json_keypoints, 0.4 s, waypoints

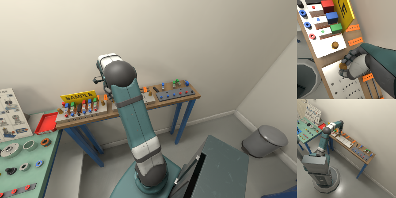R 519 -195 59, -59 9 -80, 79 -12 -60, 22, tips 15 29 124, 24 65 126, 6 69 125. Base. Head -53 44. Camera -10 108 600, 43 -57 -69, -80 -60 0
{"arm": {"points": [589.8, -205.6, 155.0, 502.0, -192.1, 71.6, 535.4, -197.3, 46.3], "thumb": [15.2, 29.4, 124.1], "index": [24.3, 64.6, 125.8], "middle": [6.3, 68.5, 125.0]}, "base": [0.0, 0.0, 0.000], "head": [-0.924, 0.768]}

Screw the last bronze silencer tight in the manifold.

{"arm": {"points": [554.0, -259.6, 154.6, 510.4, -188.6, 67.1, 521.9, -207.4, 50.4], "thumb": [17.0, 43.3, 120.1], "index": [22.6, 56.3, 123.6], "middle": [6.3, 61.8, 123.0]}}
